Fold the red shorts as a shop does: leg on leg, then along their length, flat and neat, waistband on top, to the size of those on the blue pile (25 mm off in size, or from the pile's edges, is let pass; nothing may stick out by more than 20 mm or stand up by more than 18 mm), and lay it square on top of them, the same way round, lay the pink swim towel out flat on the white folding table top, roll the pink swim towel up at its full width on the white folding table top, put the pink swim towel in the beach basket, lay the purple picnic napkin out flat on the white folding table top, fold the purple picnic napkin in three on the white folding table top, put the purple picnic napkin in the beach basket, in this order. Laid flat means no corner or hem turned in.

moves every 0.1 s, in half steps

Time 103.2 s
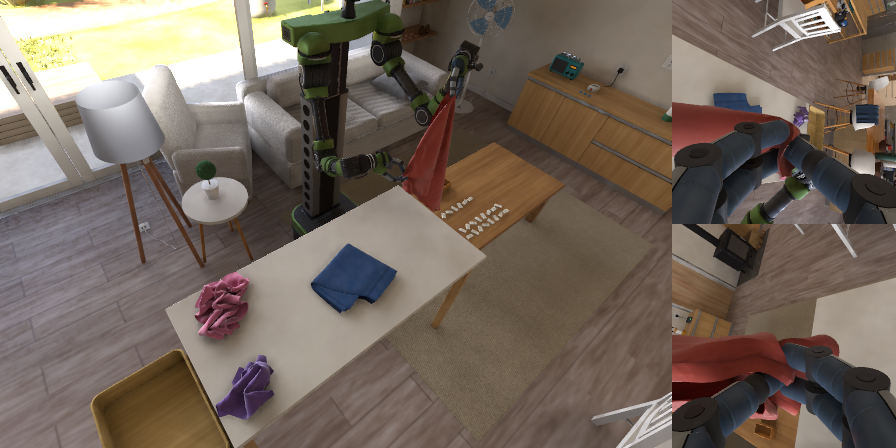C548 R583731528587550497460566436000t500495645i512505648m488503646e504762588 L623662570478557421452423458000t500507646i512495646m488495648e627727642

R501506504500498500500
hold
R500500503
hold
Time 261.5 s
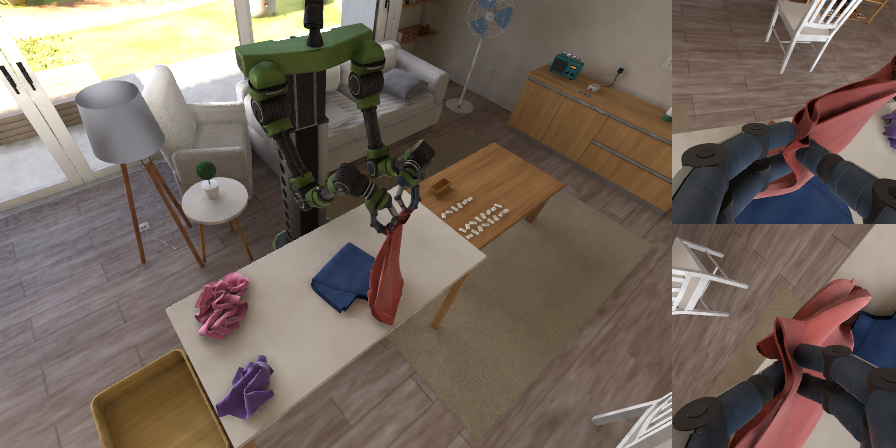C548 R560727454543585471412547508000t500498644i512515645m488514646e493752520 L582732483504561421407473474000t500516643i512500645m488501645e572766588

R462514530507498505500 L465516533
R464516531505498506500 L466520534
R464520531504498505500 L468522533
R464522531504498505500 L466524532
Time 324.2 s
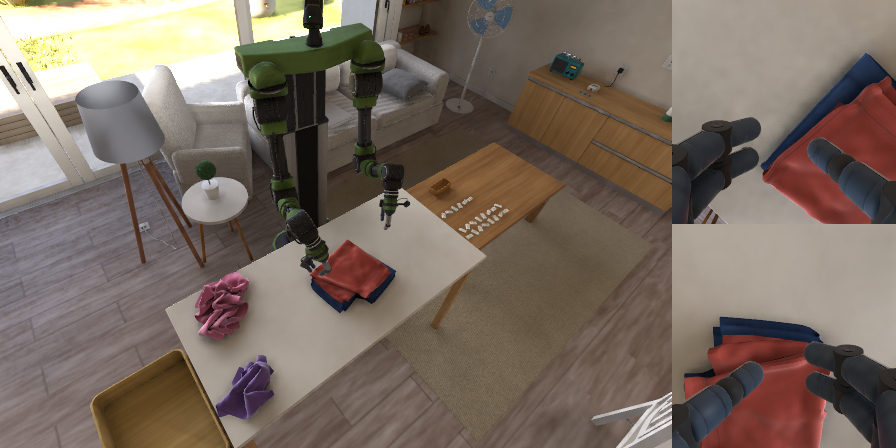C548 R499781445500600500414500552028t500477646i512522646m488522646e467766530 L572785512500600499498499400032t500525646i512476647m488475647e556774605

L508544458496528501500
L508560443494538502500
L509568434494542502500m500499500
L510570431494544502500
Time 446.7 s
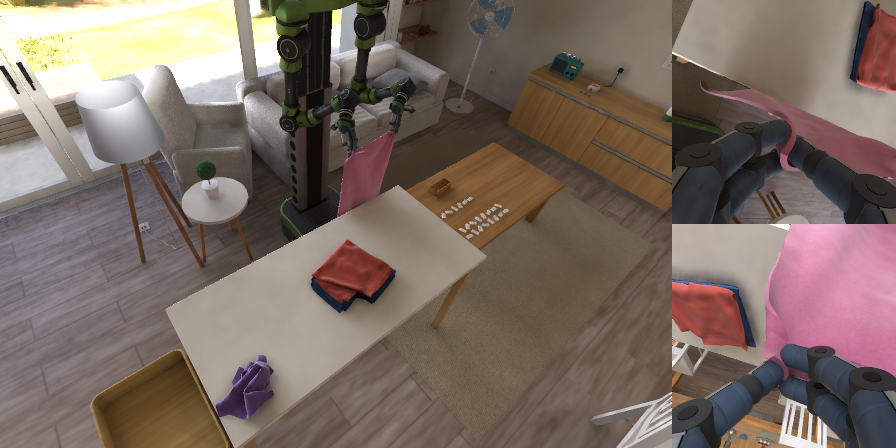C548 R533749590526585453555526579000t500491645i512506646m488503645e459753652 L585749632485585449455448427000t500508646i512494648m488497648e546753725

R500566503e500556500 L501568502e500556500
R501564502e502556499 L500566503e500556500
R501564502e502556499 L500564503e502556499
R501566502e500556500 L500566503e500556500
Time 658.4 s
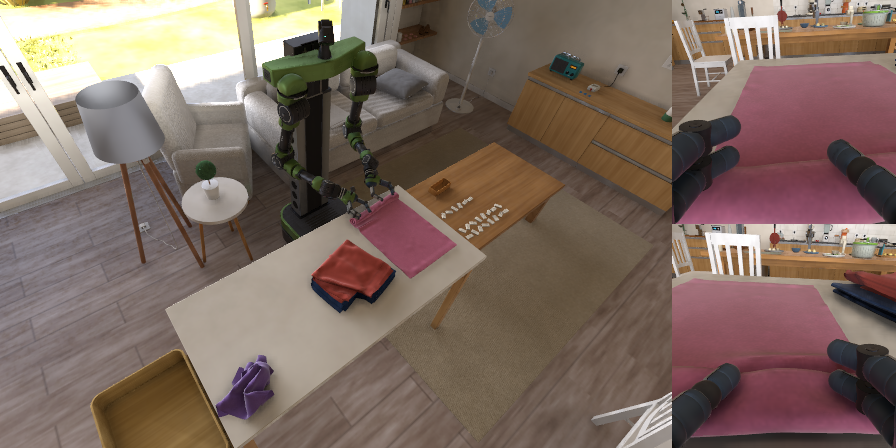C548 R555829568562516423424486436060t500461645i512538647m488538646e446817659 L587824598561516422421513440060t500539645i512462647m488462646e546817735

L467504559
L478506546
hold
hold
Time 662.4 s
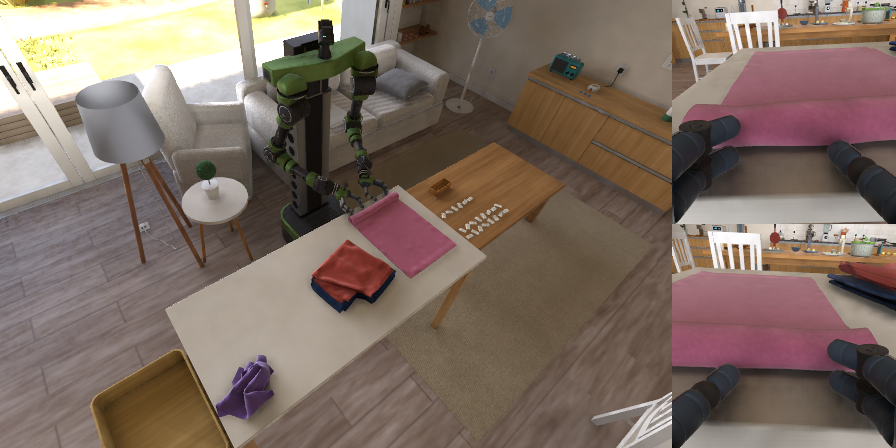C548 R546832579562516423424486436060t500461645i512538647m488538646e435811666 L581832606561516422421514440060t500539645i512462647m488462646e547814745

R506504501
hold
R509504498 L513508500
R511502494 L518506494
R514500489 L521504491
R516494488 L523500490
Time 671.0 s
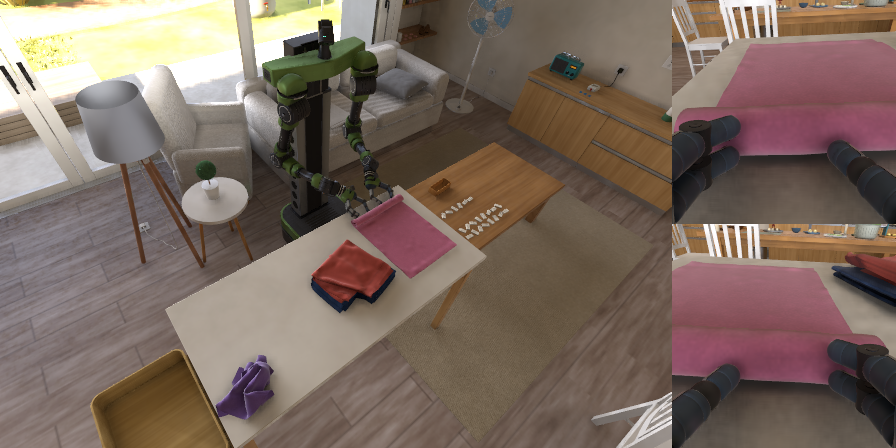C548 R553830570560524424425486436060t500461645i512538647m488538646e444816660 L587830597559524423420513442060t500539645i512462647m488462646e546817735

R514492489 L517496489
R514492489 L517496489
R514492486 L516496488
R514492486 L516496488
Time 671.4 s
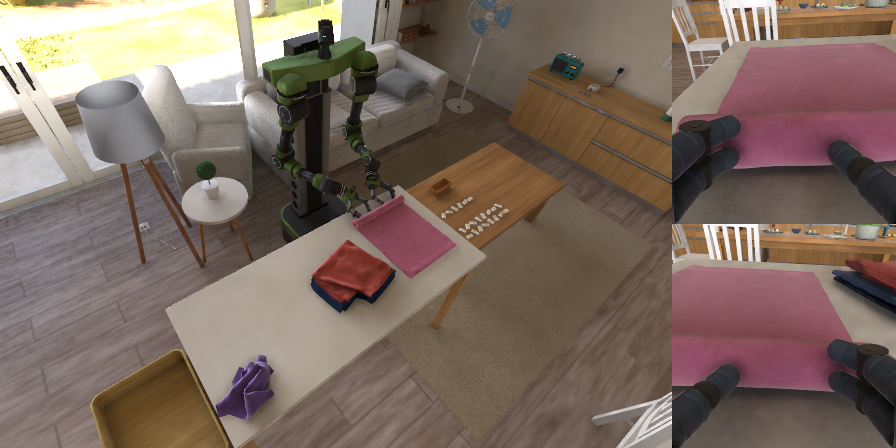C548 R555828569560524424425486436060t500461645i512538647m488538646e446817658 L589828595560524423420513442060t500539645i512462647m488462646e546818732

R514494486 L516496488
R516496488 L517496486
R516496488 L518498484
R516498485 L518500484
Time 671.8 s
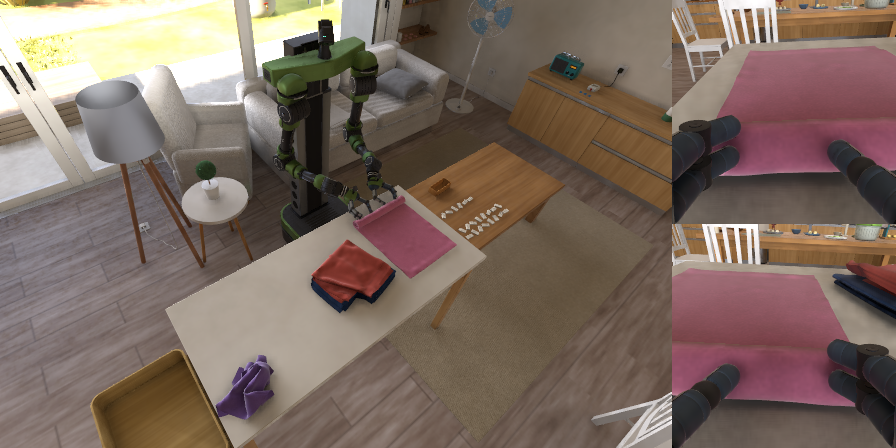C548 R557827566560524424425486436060t500461645i512538647m488538646e449818656 L590827593559524423420513442060t500539645i512462647m488462646e547819729

R516498485 L518502484
R518498484 L519500485
R518498484 L519500485
R519502482 L519502482
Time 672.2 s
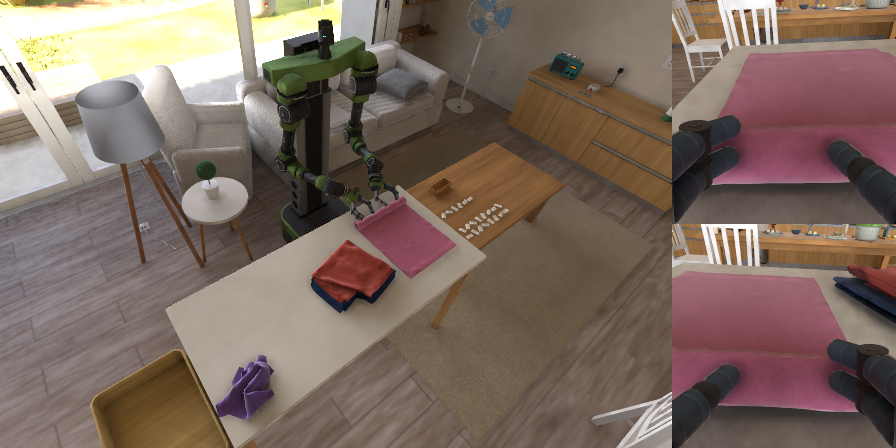C548 R559826563560524424425486436060t500461645i512538647m488538646e451819654 L593826590560524423420513442060t500539645i512462647m488462646e548819726

R519504482 L519504482
R521504481 L519506480
R521504481 L521506481
R521504481 L521506481
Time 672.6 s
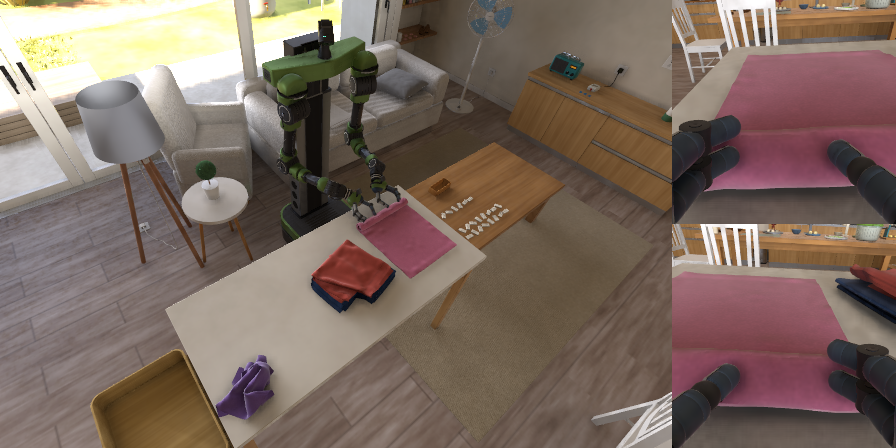C548 R561826561560524424425486436060t500461645i512538647m488538646e454819652 L595826587559524423420513442060t500539645i512462647m488462646e549820722

R521502481 L521508481
R518502481 L521508481
R518504481 L519506482
L516506488m500500501
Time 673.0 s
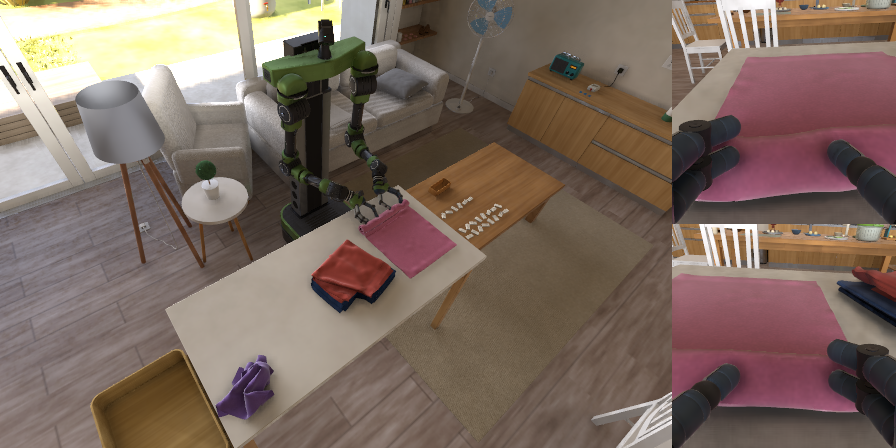C548 R564826557560524424425486436060t500461645i512538647m488538646e457820649 L597826584560524423420513442060t500539645i512462647m488462646e550821719

R509504493
L506506498
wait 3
Lt500501501
L506506501
hold
L507508499m500500499
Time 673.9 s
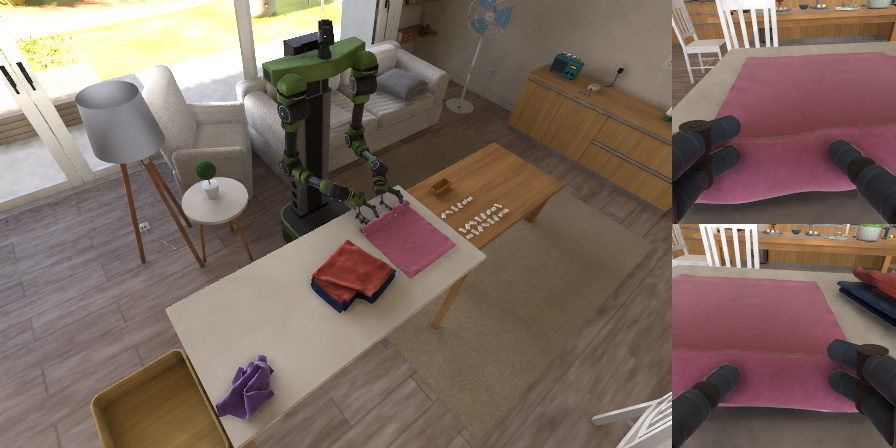C548 R564826557560524424425486436060t500461645i512538647m488538646e458820648 L598826583559524423420513442060t500540646i512462647m488462647e550821718

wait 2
Lt500499500m500499500
Lt500499499
R506500498 L506502498
R509498495 L509498495
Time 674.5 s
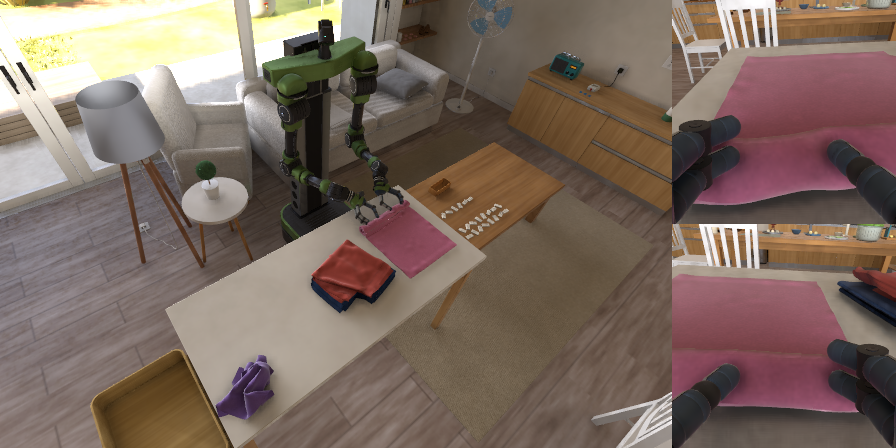C548 R564826557560524424425486436060t500461645i512538647m488538646e458820648 L598826583559524423420513442059t500539645i512462647m488462646e550821717

R514494492 L512494493
R514492489 L513492490
R514496486 L516496488
R516504482 L519504482
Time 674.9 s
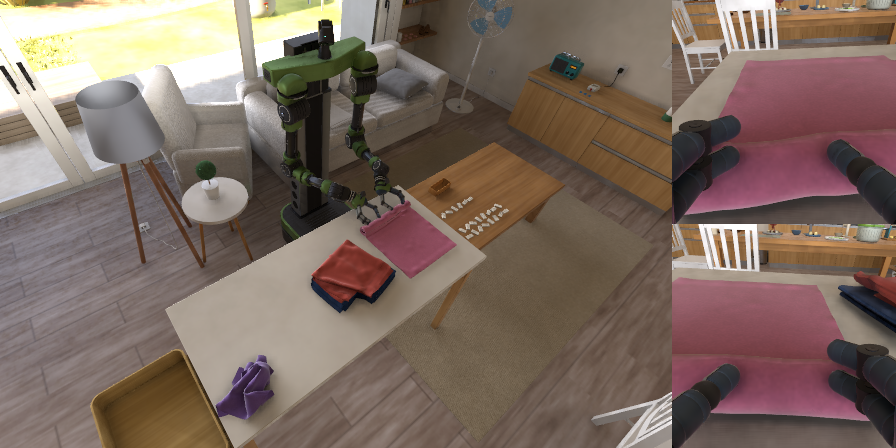C548 R566825555560524424425486436060t500461645i512538647m488538646e460821646 L600825581559524423420513442059t500539645i512462647m488462646e551821716

R516512482 L519514482
R513516487 L514520486
R508518494 L509522493
R506520498 L506522498
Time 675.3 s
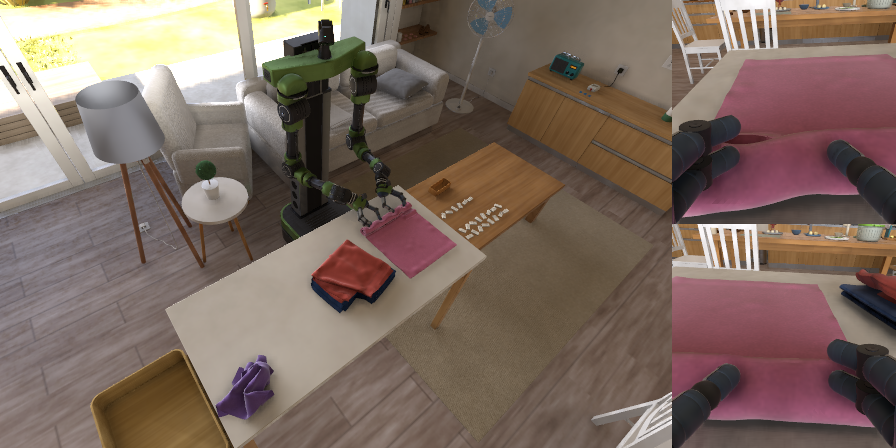C548 R567826553560524424424486436060t500461645i512538647m488538646e462821645 L601826579559524423420513442059t500539645i512462647m488462646e552821713

R502518503 L502518503
R496514511t500500501 L496516511
R489512519 L491512517t500501501
R486508524 L487510523
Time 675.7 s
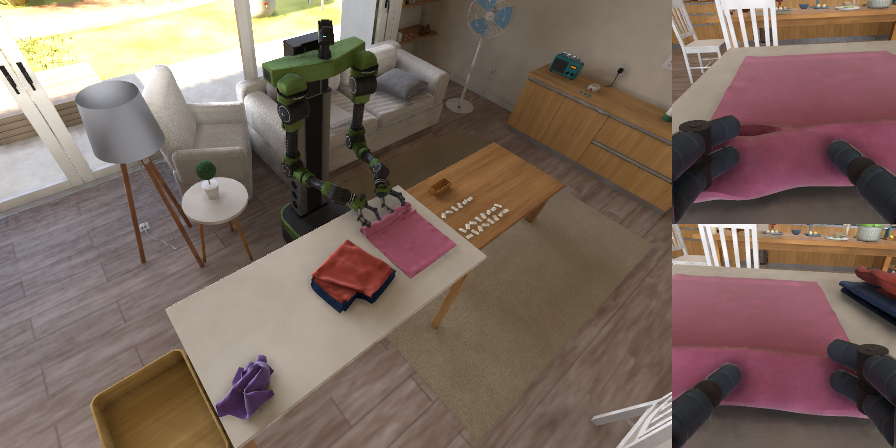C548 R566828554560524424425486436060t500461646i512538647m488539646e461821646 L600828581559524423420513442060t500539645i512462647m488462646e551821714

R486506524m500499501 L487506523
R486502524 L486506524
R483502524 L486504524
R483502524 L486506524
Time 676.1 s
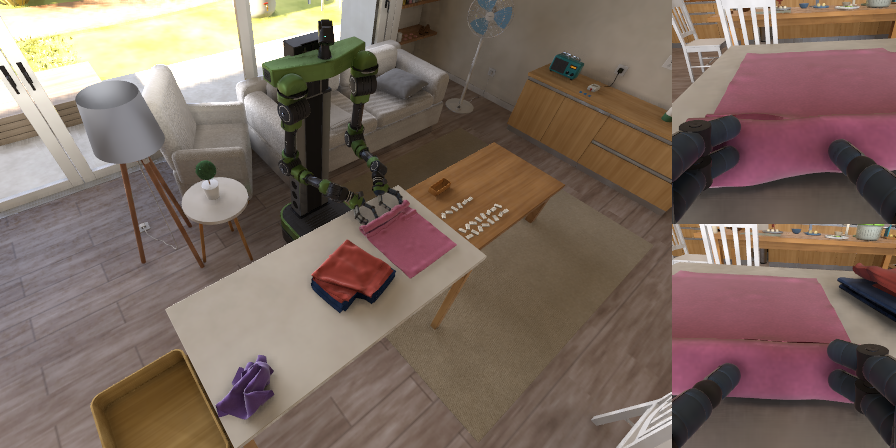C548 R563828558560524424425486436060t500461646i512538647m488538647e457820649 L597828584559524423420513442060t500540646i512462647m488462646e550821719

R488504520 L490506520
R494502512 L496506514
hold
hold
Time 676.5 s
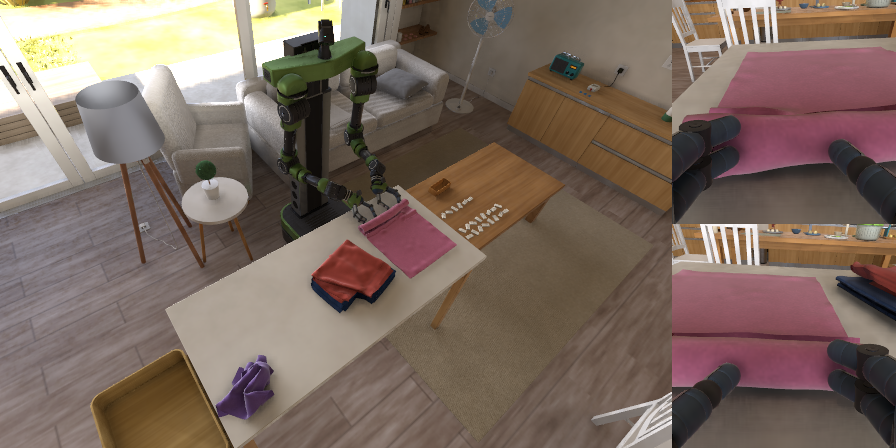C548 R561828560560524424425486436060t500461646i512538647m488538647e455820651 L595828587559524423420513442060t500540646i512462647m488462646e549820722

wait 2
R497502510 L499502508
R491500517 L494500518
R484498525 L487500526
R482496529 L484498528
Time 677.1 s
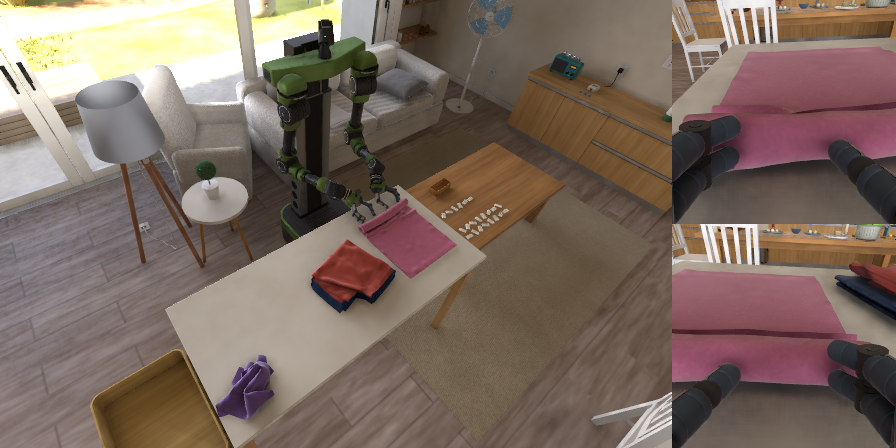C548 R560827562560524424425486436060t500461646i512538647m488538647e453819653 L594827589559524423420513442060t500540646i512462647m488462646e548820724

R482498529 L484500528
R484496528 L485498527
R487490523 L490492523
R492482516 L494486518
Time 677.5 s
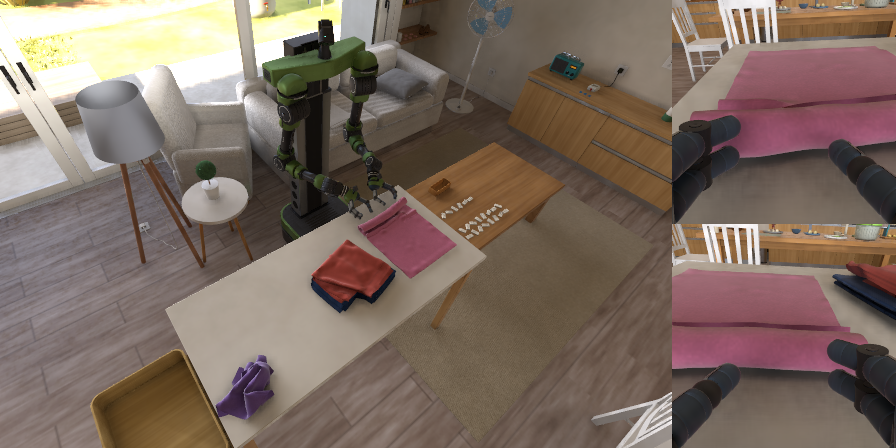C548 R556826566560525424425486436060t500461646i512538647m488538647e449818656 L590826593559524423420513442060t500540646i512462647m488462646e547819729

R494476512 L496478514
R497474510 L497478512
R498480507 L502484509
L504494505
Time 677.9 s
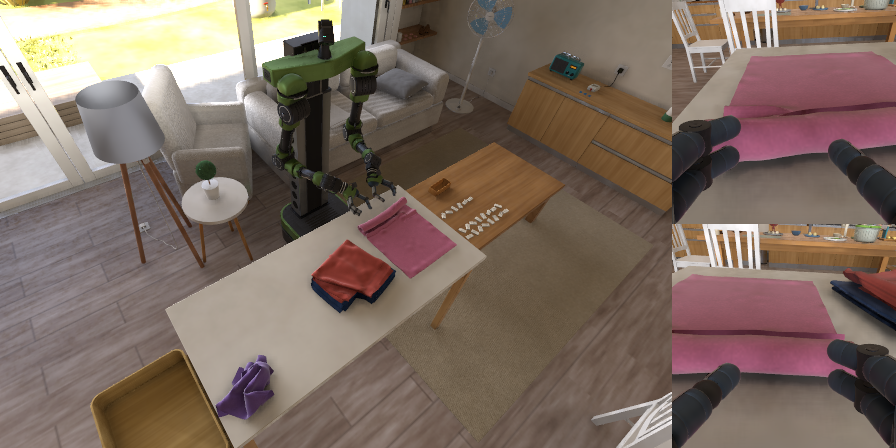C548 R555822568560524424425486436060t500461646i512538647m488538647e447817657 L589822595560524423420513442060t500540646i512462647m488462646e547818731

hold
hold
hold
R514500492507498509500 L513500490511502507500
R522496480518498519500 L519496480523502513500
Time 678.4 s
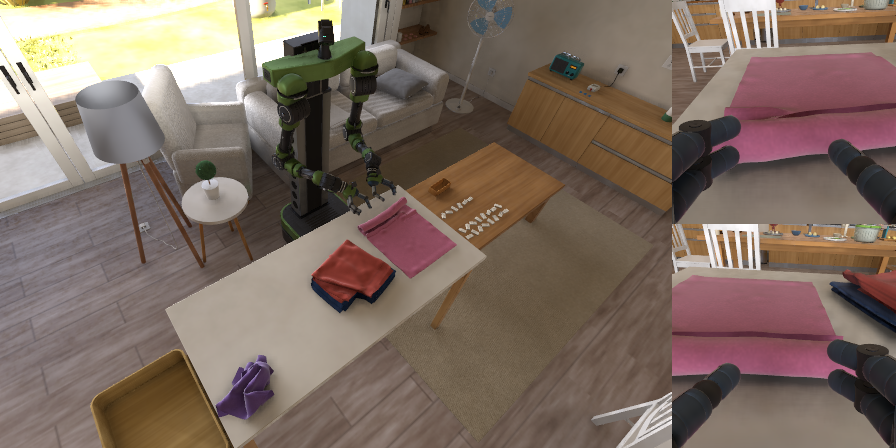C548 R555821568560525424425486435060t500461646i512538647m488538647e448817657 L589822595559525423419513442060t500540646i512462647m488462646e547818731

R529490472524496527500 L526492472532502518500
R530492466529498530500 L530492471535502521500
R530490466529498530500 L529490472535502521500
R530490466529498530500 L529490472535504521500
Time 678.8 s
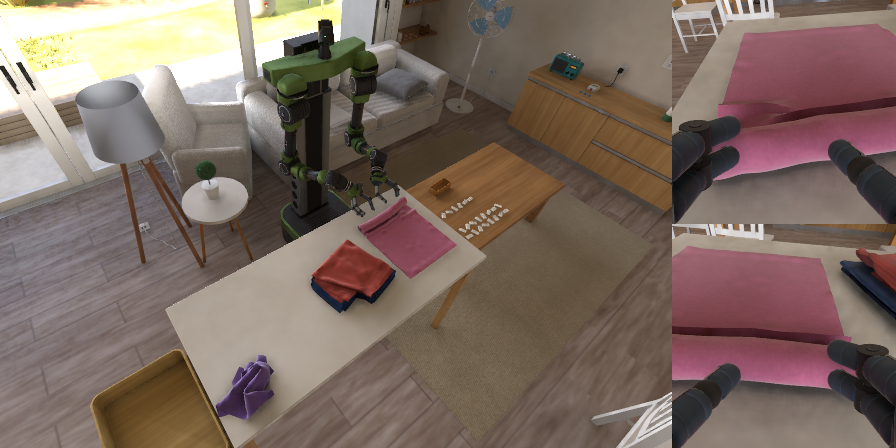C548 R559820563557544430428485432060t500461646i512538647m488538647e459820648 L592820590554544429417514446060t500540646i512462647m488462646e550821718

R530490466529498530500 L529490469537504521500
R530490466529498530500 L528492468537504521500
R531496465529498530500 L531498465536502523500
R534504463531500529500 L533504464534500524500
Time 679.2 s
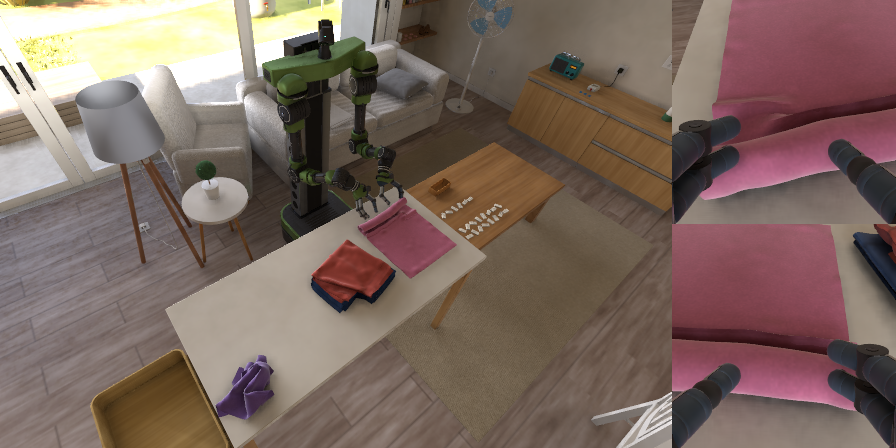C548 R563819559550561438431484429060t500461646i512538647m488538647e473821634 L596819586548561437415515450060t500540646i512462647m488462646e557821701

R536508459532500528500 L536510461534500524500
R538512457532500528500 L536512459534500527500
R538512457534500527500 L538512457534500527500
R535514460531500526500 L535514460533500525500
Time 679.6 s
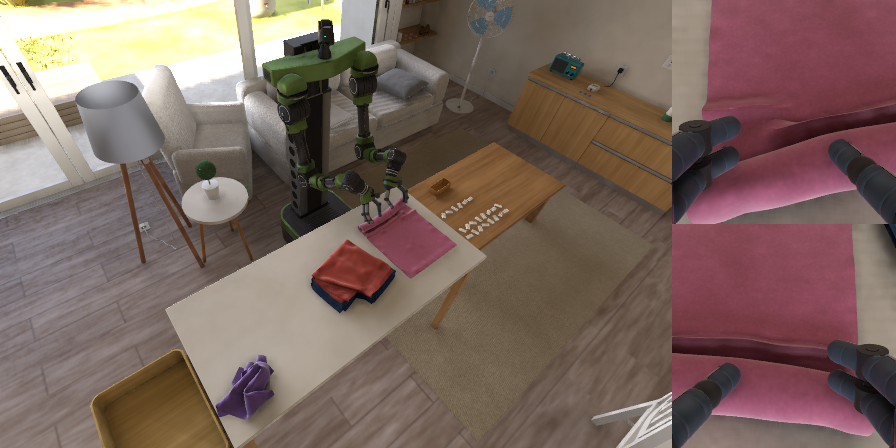C548 R568820552538580453434487426060t500461646i512538647m488538647e487817620 L601821579537580452413512453060t500540646i512462647m488462646e566817684

R525518470522500518500 L526520472524500517500
R515528483 L515528483
R508534494 L508534494
R504538499501500502500 L504538499
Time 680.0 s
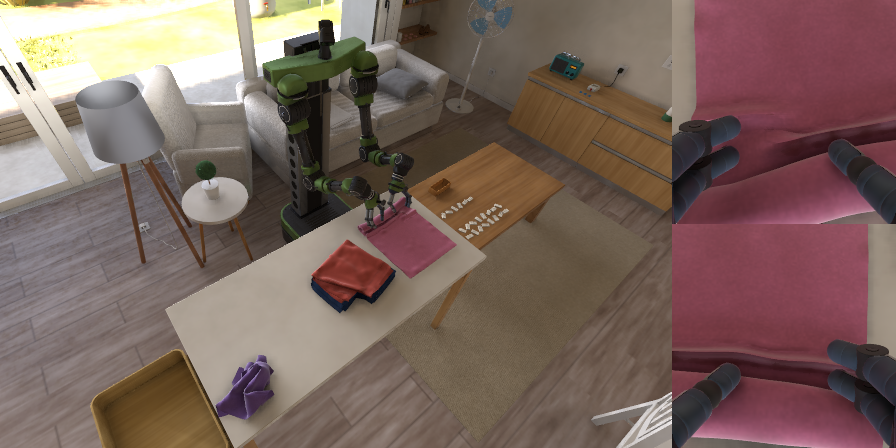C548 R571824548531587461435489425060t500461646i512538647m488538647e493814614 L604824576531587461412510454060t500540646i512462647m488462646e570814676

R504538499 L504540499
R503540498 L504540499
R503532498 L504534499
R502526499 L504526499
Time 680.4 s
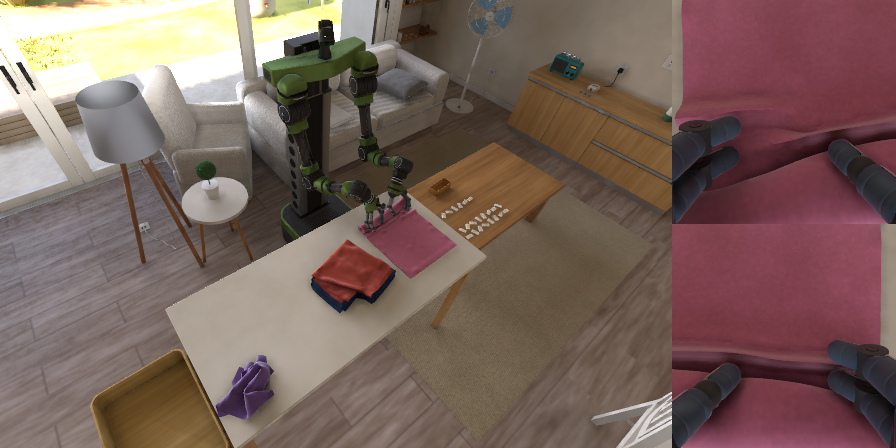C548 R571829548531587461435489425060t500461646i512538647m488538647e491815615 L604830575531587461412510454060t500540646i512462647m488462646e569815678

R503522500t500500499m500500499 L503522500t500499499
R503520500 L503520500
hold
L503514500
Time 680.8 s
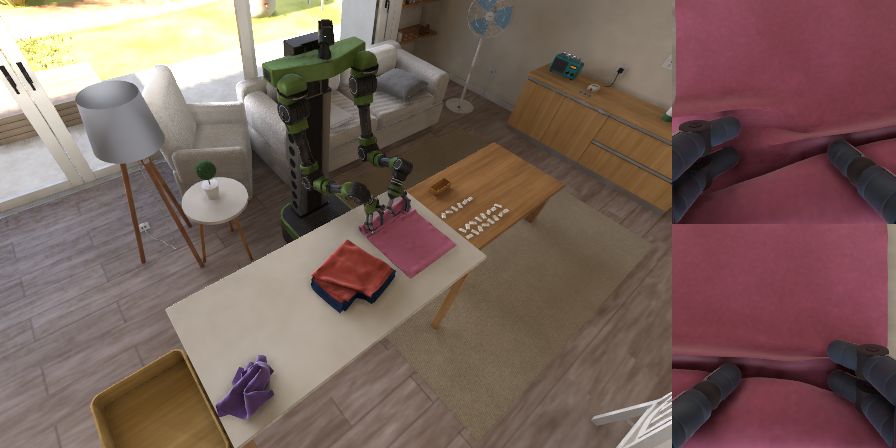C548 R571831548531587461435490425059t500461645i512538647m488538646e491815615 L604831575531586460412510454060t500539645i512462647m488462646e569815679

hold
hold
R497510505t500499501 L499512506
R493510511 L494512512t500501501
R488510517 L491512517
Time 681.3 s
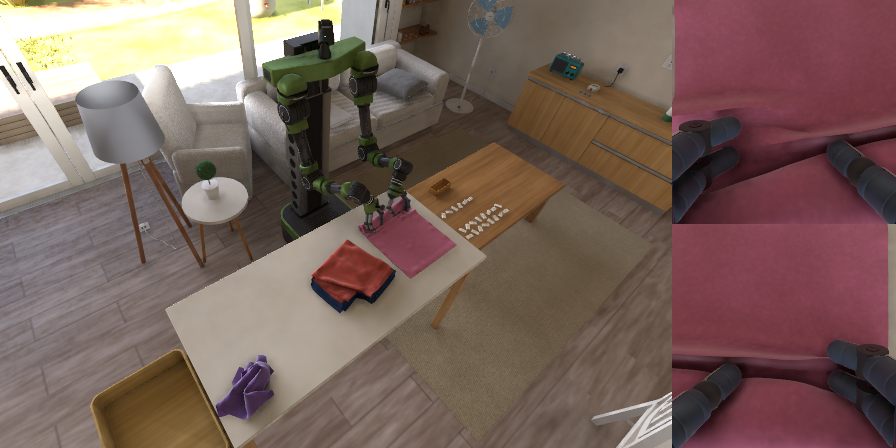C548 R571831548532586461435490425059t500461645i512538647m488538646e490816616 L604832576530586460412509453059t500538645i512462647m488462646e569815679

R486510518 L488512520
R486512518t500498501 L488512520
R486512518 L488512520
R488512520 L488514520t500502501
